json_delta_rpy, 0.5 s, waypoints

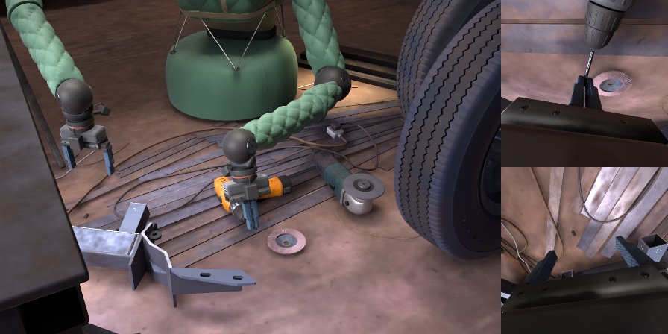R 882 -88 168, 0 0 -100, 0 100 0, 110. L 872 366 61, 27 22 -94, -64 77 0, 5. Camera 1886 719 909, -80 -28 -53, -31 95 -3

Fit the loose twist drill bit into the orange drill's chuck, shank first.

{"right": {"position": {"x": 0.0, "y": 0.0, "z": 0.2}, "rotation": {"roll": -0.1, "pitch": -0.1, "yaw": 0.0}}, "left": {"position": {"x": -8.1, "y": -7.5, "z": 1.4}, "rotation": {"roll": -0.1, "pitch": 0.4, "yaw": 0.4}, "grip": 0.00}}
